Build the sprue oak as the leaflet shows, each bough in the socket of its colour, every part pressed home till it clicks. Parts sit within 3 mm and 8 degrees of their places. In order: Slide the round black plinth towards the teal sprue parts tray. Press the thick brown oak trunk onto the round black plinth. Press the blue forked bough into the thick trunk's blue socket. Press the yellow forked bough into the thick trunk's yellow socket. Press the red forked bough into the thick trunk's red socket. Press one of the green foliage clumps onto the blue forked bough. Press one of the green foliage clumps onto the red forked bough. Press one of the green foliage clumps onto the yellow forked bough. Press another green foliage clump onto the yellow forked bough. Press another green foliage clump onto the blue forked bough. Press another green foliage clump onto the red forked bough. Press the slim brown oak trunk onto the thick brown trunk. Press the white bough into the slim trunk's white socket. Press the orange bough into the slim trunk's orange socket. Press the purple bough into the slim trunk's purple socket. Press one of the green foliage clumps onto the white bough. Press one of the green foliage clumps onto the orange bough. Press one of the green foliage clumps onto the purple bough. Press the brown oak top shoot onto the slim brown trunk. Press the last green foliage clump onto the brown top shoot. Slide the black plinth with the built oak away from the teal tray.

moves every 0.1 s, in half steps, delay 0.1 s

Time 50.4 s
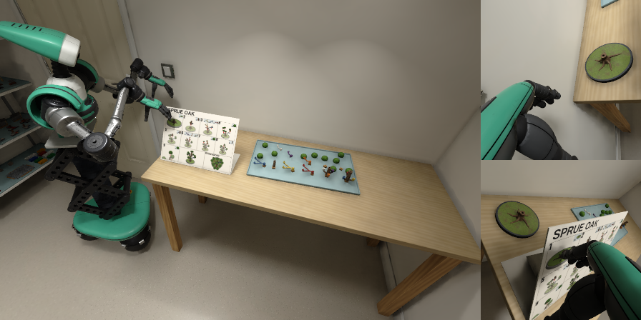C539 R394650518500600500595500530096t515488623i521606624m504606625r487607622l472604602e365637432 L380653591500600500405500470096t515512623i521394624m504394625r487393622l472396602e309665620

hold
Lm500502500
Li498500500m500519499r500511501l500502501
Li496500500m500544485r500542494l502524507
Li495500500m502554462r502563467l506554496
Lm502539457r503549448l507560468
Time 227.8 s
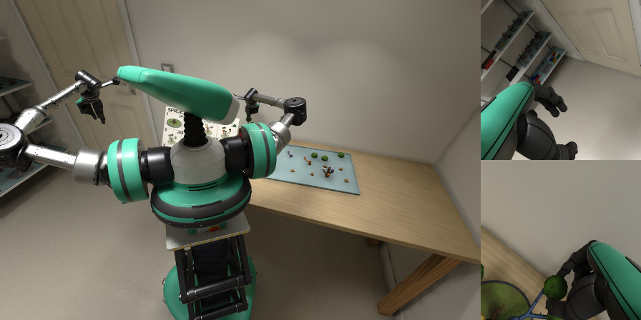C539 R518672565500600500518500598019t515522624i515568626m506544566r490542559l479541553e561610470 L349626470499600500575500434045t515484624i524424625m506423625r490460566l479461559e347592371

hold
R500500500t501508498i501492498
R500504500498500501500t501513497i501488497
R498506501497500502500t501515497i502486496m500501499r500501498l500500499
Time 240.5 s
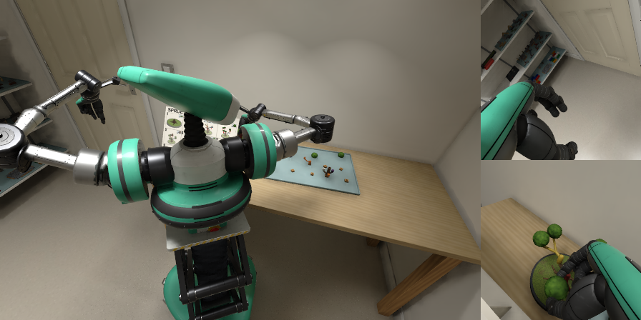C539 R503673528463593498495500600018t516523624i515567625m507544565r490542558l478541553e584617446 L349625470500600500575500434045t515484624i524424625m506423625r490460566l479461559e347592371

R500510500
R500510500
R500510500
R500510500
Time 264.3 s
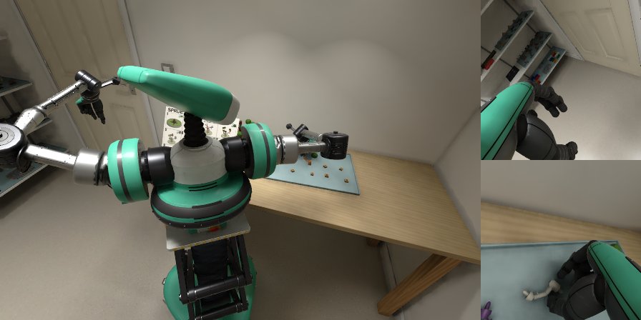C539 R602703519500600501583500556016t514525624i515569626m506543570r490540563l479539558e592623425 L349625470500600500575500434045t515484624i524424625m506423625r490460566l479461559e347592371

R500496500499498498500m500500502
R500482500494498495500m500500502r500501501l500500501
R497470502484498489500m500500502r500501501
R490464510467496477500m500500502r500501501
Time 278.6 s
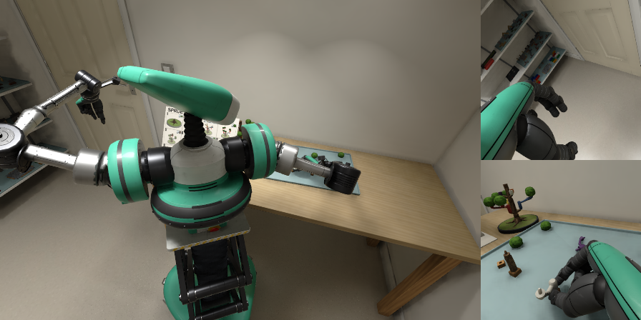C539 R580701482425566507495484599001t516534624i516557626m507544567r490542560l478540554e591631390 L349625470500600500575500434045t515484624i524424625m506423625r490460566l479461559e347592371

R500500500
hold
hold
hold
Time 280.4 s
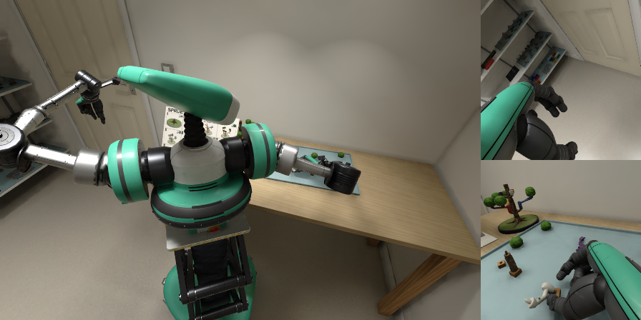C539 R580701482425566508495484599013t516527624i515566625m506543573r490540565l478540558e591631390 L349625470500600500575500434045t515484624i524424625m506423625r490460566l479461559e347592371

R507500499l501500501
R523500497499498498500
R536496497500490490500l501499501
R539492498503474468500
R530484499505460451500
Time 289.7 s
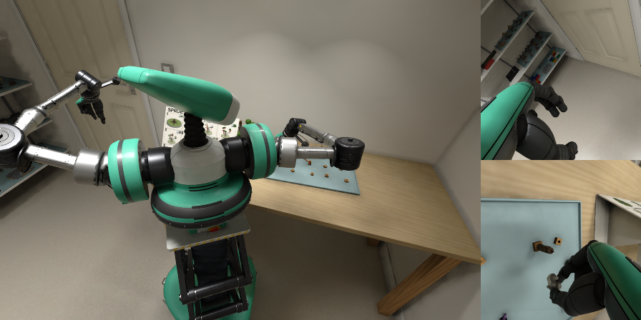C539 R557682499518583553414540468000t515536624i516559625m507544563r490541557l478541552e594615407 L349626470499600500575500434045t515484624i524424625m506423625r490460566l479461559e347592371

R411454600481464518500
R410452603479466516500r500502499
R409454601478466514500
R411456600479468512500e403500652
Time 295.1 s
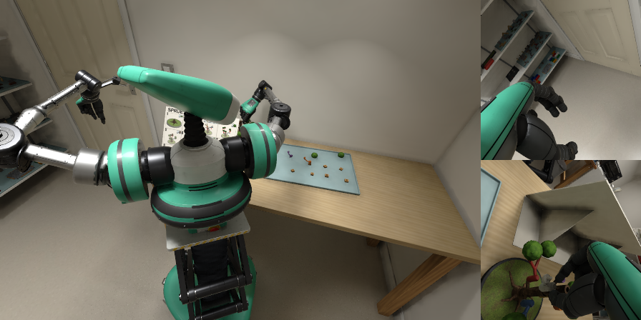C539 R512664545474595517436496423006t515532624i515562625m507545562r490543556l478542551e549618477 L349626470500600500575500434045t515484624i524424625m506423625r490460566l479461559e347592371

R566462464496540495500m500499508r500498506l501498506
R593504447494556495500m500500505r500499504
R610534437492568496500m500500503l500500503
R610540437490574497500m500500502r500500502l500500502
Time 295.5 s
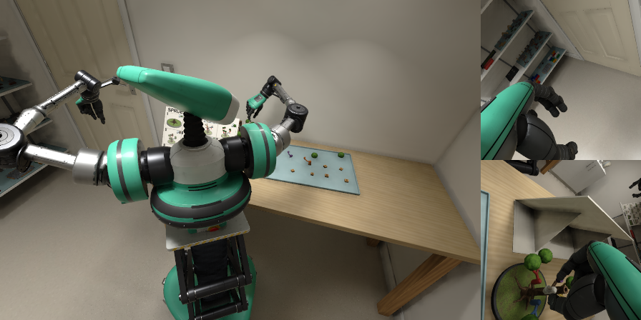C539 R527659538484596521416498446011t515528624i515566625m507544570r490541562l479539557e573618461 L349626470500600500575500434045t515484624i524424625m506423625r490460566l479461559e347592371

R607542439490576497500r500500502
R604540442489574499500m500500502r500500502
R603540443489574499500m499500502r500500502l501500501
R602540446487574500500m499500502
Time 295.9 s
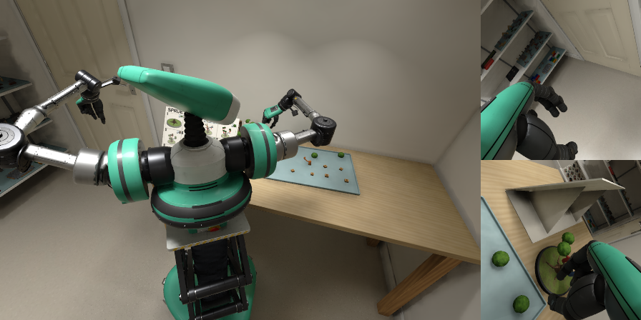C539 R546666527496598520401498490011t515528624i515566625m507543572r490541564l478539559e586619442 L349625470500600500575500434045t515484624i524424625m506423625r490460566l479461559e347592371

R603540447488574501500m500500502e533498399
R603540447490574503500e521496400
R603540447491574505500e513494403
R608540444491574505500
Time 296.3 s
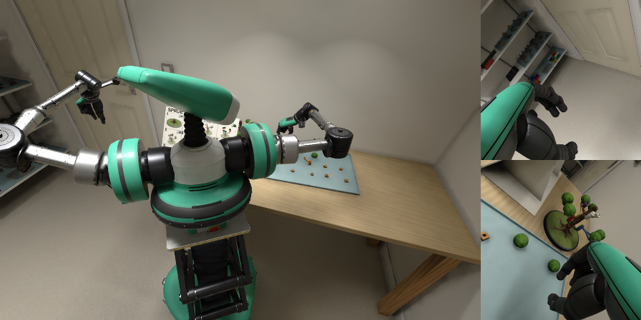C539 R568675516503599512409498542011t515528624i515566625m506543574r490541566l479539559e593617421 L349626470500600500575500434045t515484624i524424625m506423625r490460566l479461559e347592371

R613540443492572506500
R611542441492572506500
R603540447495564506500
R588538454496552505500e496492462
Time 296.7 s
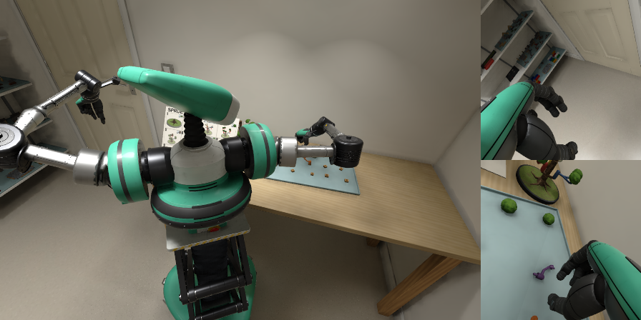C539 R593685503503600503448499585011t515528624i515566625m507543574r490541566l479539559e594613402 L349625470500600500575500434045t515484624i524424625m506423625r490460566l479461559e347592371

R562538469498538504500e497500477
R535536483497524502500e499504493
R515524493498512501500
hold
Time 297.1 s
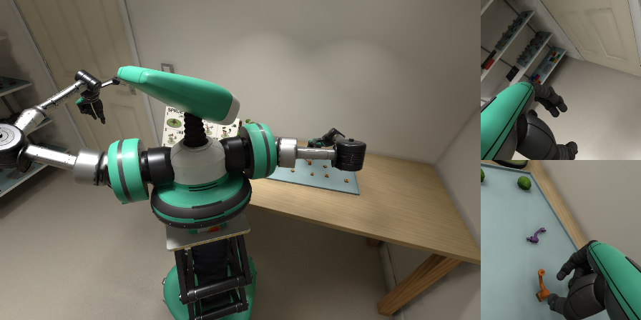C539 R604691497500600501469499595011t515528624i515566625m507543574r490541566l479539559e594613399 L349625470500600500575500434045t515484624i524424625m506423625r490460566l479461559e347592371

hold
hold
hold
hold
R498514501499498498500t500497500i500502500
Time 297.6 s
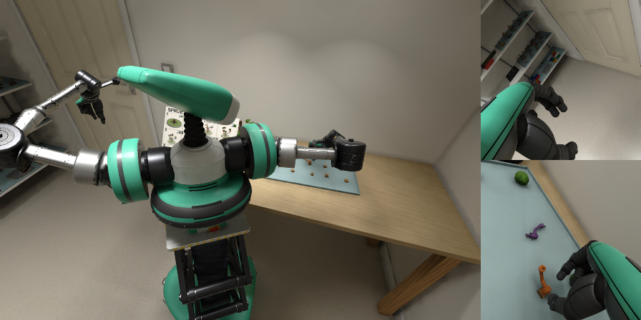C539 R605692497500600501471499596011t515528624i515566625m507543574r490541566l479539559e594614400 L349625470500600500575500434045t515484624i524424625m506423625r490460566l479461559e347592371

R500526503
R500532503497498500500
R500528503
R498522501
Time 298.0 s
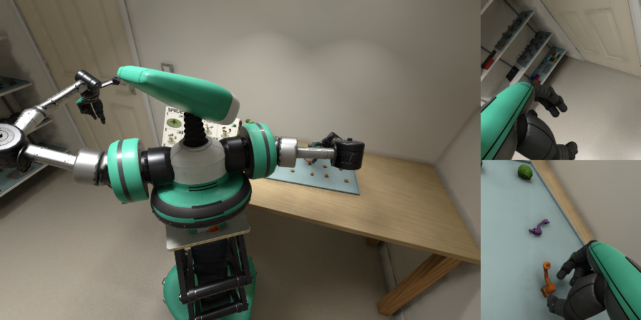C539 R605697497500600499470501595015t515525624i515568625m507543574r490541566l479539559e594614402 L349625470500600500575500434045t515484624i524424625m506423625r490460566l479461559e347592371

R499514498
R499508498
hold
hold
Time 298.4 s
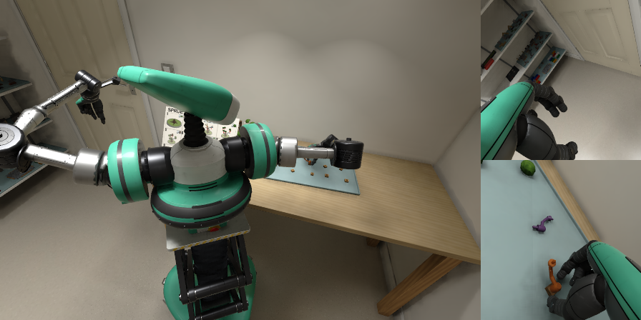C539 R605700497500600499470501595015t515525624i515568625m507543574r490541566l479539559e594615403 L349625470500600500575500434045t515484624i524424625m506423625r490460566l479461559e347592371

hold
Rt500505500i500496500
hold
R502498499t500505500i500496500
Rt500504500i500495500
Rt500504500
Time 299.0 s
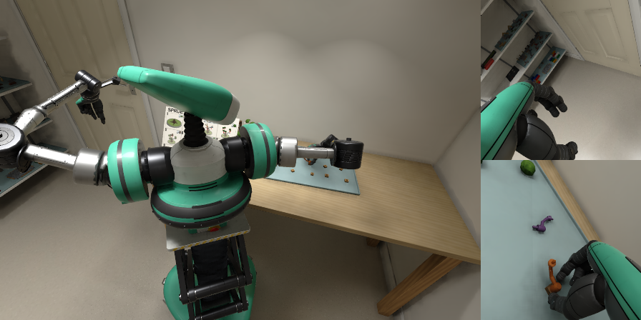C539 R605700497500600499470501595008t515531624i515564625m507543574r490541566l479539559e594615403 L349625470500600500575500434045t515484624i524424625m506423625r490460566l479461559e347592371

Rt500504500i500495500
Rt500504500i500495500
Rt500504500i501495500
Rt501503499i501497499
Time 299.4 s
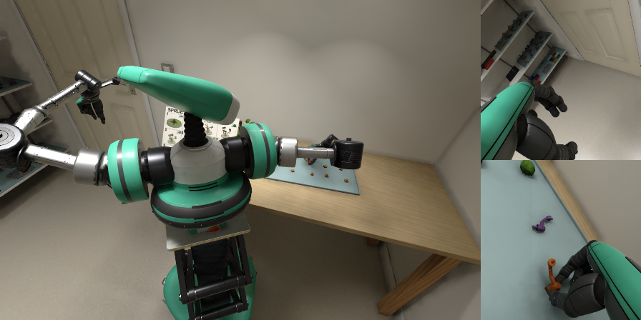C539 R605700497500600499470501595002t515534625i516560626m507543574r490541566l479539559e594615403 L349625470500600500575500434045t515484624i524424625m506423625r490460566l479461559e347592371

Rt501507497i501493497m500500498r500500498l500500498
Rt501511496i501489496m500500497r500500497
Rm500500497r500500497l501500497
Rt501511497i502489496m500500497r500500497
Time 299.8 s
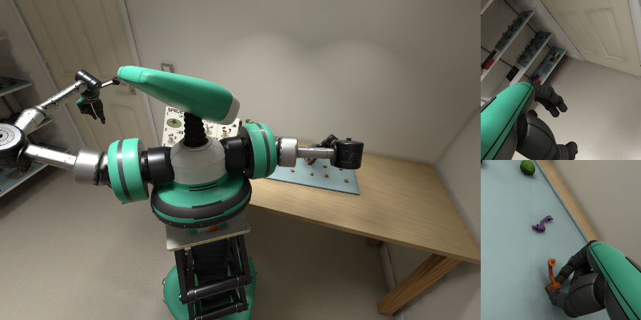C539 R605700497500600499470501595001t515535624i516558625m507543572r490541563l479539558e594615403 L349625470500600500575500434045t515484624i524424625m506423625r490460566l479461559e347592371

R500490500m500500497r500500497l501500498
R500472500m500500497r500500497l500500498
R496448501500484500500
R491430502500458500500m500500497r500501497l500500498e500512497
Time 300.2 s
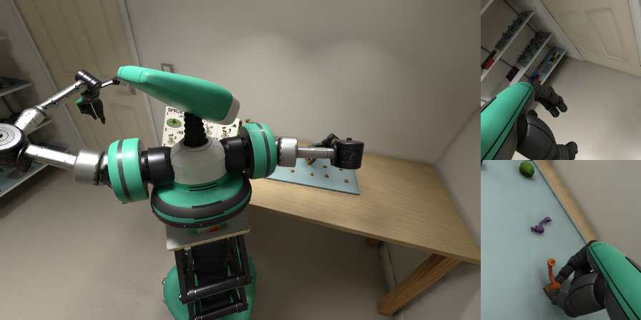C539 R605697497500600499469501595001t515535624i516558625m507544568r490541560l479539555e594614402 L349625470500600500575500434045t515484624i524424625m506423625r490460566l479461559e347592371

R482424504501436502500e501520512
R471426508501428502500m500500497r500501498l500501498e502516529
R457436510498426501500e503510546
R445444515498424501500m500501498r499501498l500501499
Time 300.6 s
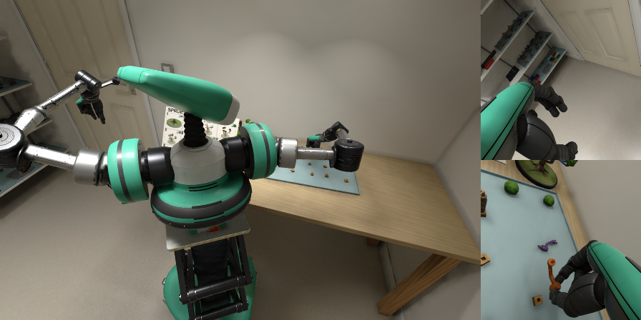C539 R600682498500600501432500573001t515535624i516558625m507544565r490542557l479540553e594617406 L349625470500600500575500434045t515484624i524424625m506423625r490460566l479461559e347592371

R441452515498424501500
R438460515498424501500
R437468516498426501500m500501499r500501499l500501499
R435472515498426501500
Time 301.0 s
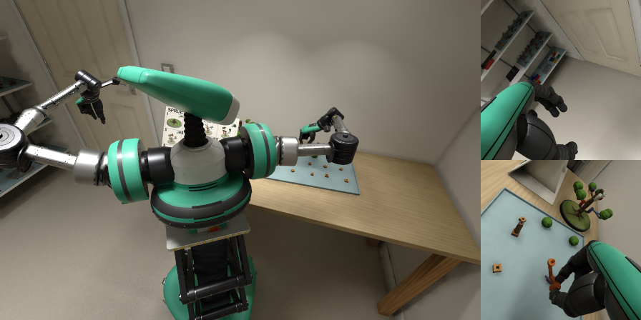C539 R590673501500600500406500535001t515535624i516558625m507545564r490542556l478541552e594617416 L349625470500600500575500434045t515484624i524424625m506423625r490460566l479461559e347592371

R435476515497426500500
R435480515499426498500
R434482516498426501500
R437482516498426501500
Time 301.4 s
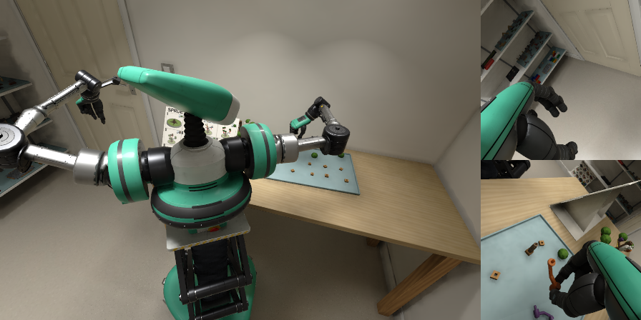C539 R575668504501600500403500476002t515535624i516558625m507546563r490543555l478542551e590618434 L349625470499600500575500434045t515484624i524424625m506423625r490460566l479461559e347592371

R436484519498426501500
R438484521499426498500
R442486520499432498500e463494567
R449488519500442500500e466482554
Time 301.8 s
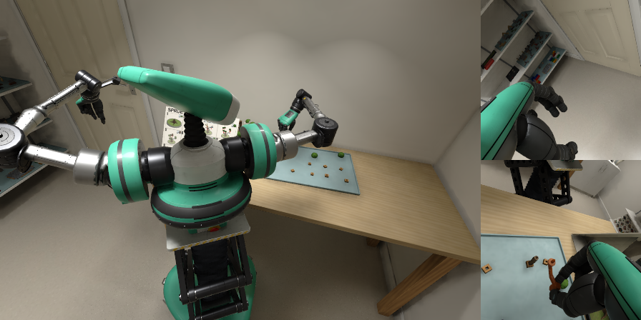C539 R564665507500600499424500435002t515535624i516558625m507546563r490543555l478542551e585619445 L349625470499600500575500434045t515484624i524424625m506423625r490460566l479461559e347592371

R458488518500448500500e467464549
R458488520499446498500e460448549
R453484524499438498500e447432552 Le502496499
R448482528499430498500e435432553
